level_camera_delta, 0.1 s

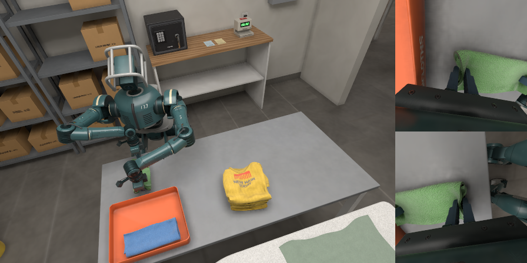R -438 1000 872, 4 98 -17, -25 18 95, 10. L -387 1000 678, -5 98 17, -25 -17 95, 13. Base. Camera 1818, -6 68 73, 100 9 0

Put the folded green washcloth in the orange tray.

R499504503502499501495 L503504494498499499493 B500500500
